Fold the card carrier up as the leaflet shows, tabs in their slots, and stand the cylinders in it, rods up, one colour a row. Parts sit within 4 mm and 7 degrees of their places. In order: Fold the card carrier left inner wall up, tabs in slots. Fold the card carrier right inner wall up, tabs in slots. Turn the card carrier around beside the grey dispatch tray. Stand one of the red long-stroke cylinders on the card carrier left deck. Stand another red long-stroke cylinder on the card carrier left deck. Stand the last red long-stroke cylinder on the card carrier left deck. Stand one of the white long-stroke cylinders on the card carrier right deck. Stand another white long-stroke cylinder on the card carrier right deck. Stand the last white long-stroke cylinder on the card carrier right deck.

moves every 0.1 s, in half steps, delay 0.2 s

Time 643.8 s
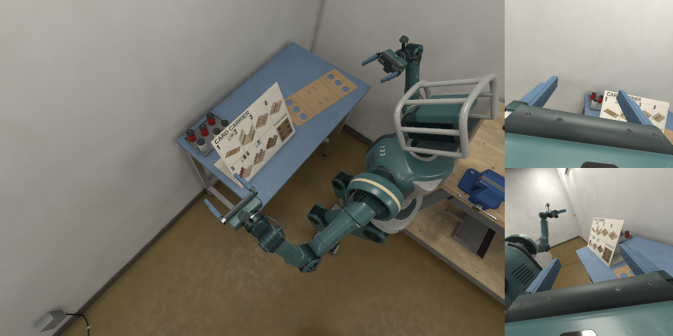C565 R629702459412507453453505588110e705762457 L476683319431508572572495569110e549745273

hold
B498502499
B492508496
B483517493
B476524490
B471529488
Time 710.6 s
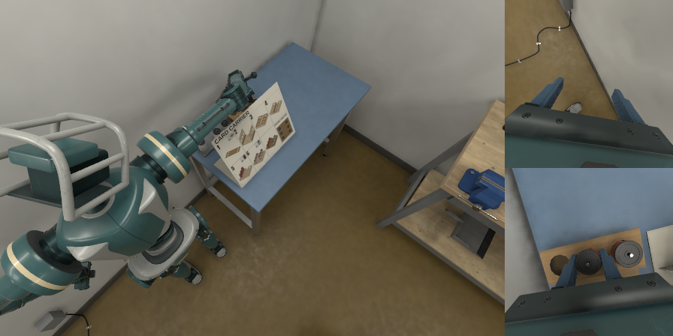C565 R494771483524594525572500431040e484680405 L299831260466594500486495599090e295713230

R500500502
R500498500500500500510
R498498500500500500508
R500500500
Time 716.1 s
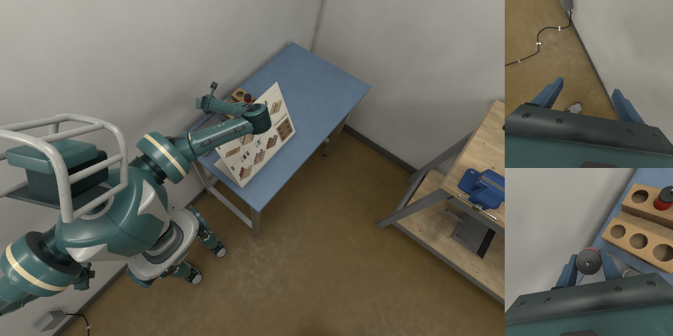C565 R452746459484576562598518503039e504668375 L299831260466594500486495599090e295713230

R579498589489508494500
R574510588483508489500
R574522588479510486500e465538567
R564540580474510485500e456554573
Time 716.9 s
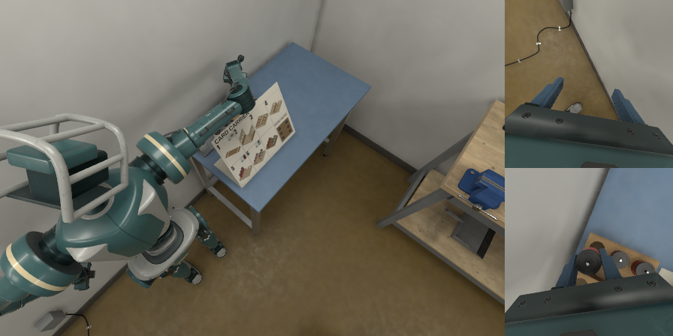C565 R481755492502592539599504487039e487676401 L298830260466594500486495599090e295713230

hold
hold
R502500498
hold
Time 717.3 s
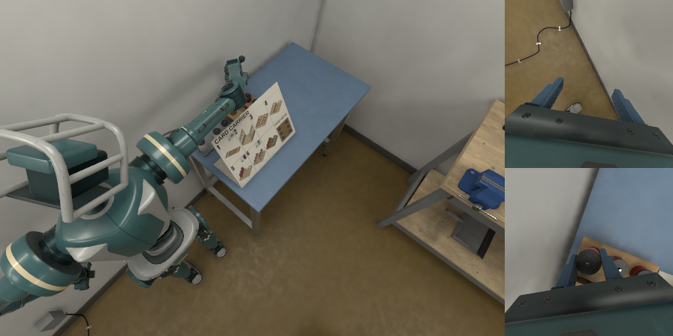C565 R482759494505594535599500485039e483679405 L298831260466594500486495599090e295713230

R502506500
R504514499
R504522499
R502526500
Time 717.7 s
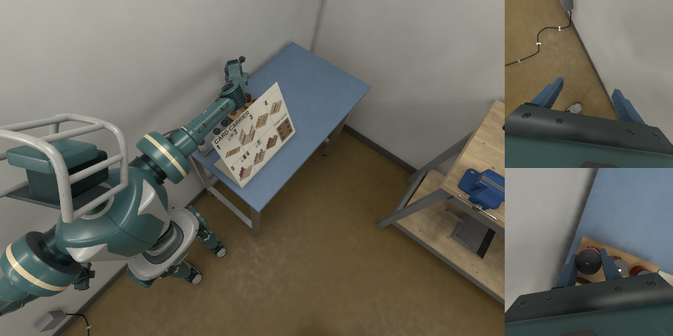C565 R483761494505594534599500485039e483679406 L298831260466594500486495599090e295713230

R500532500
R500538500
R500534500
R500524500
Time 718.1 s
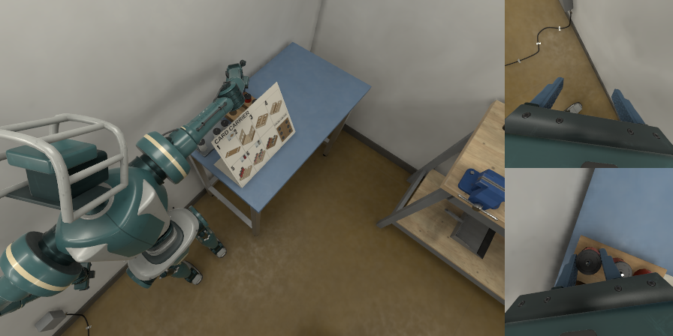C565 R483768494505594534599500485039e480682408 L298831260466594500486495599090e295713230

R500514500
hold
hold
hold
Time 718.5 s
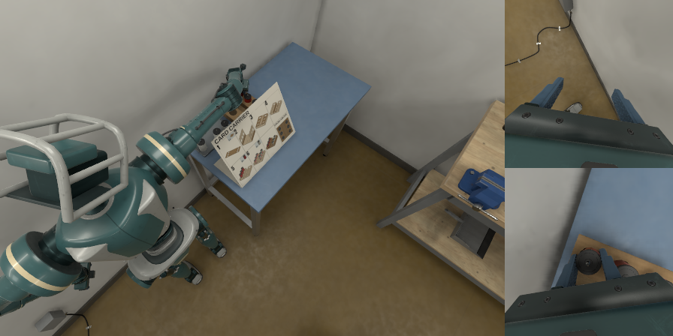C565 R483771494505594535599500485039e478684409 L298831260466594500486495599090e295713230

R500500500500500500510
R500500500500500500509
hold
hold
hold
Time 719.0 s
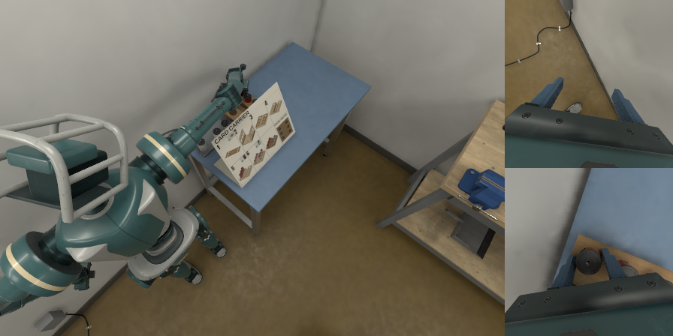C565 R483771494505594535599500485048e478683409 L298831260466594500486495599090e295713230

R500476500
R500438500500500500505
R491424477496506501500
R476432446492514502500
R463454412492522500500
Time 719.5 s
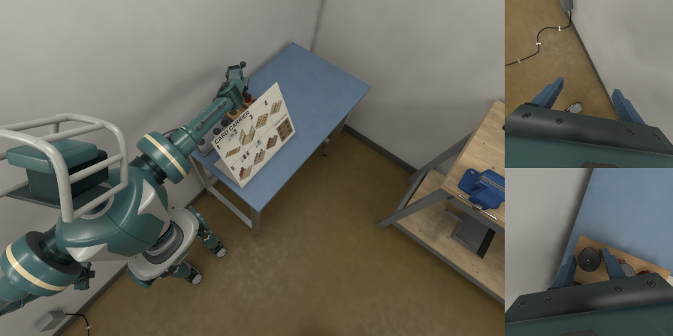C565 R483763493505594534599500484053e483679405 L298831260466594500486495599090e295713230

R453480387492526500500
R450500372492528500500e540462448
R453508367494532499500e531468454
R459514366498536498500e528474457
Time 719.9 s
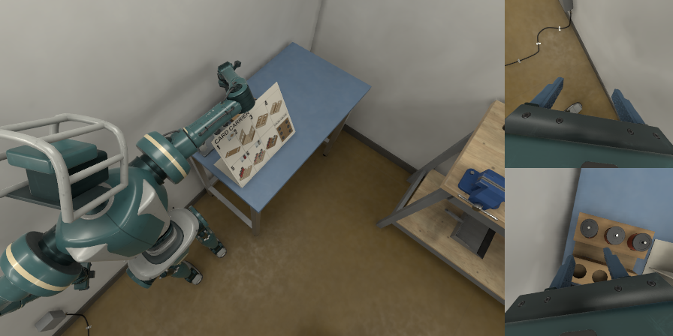C565 R474755474511595528595499469053e494669394 L299831260466594500486495599090e295713230

R467518368502538500500
R477522394504534501500
R492524434504526501500
R499520467504516499500
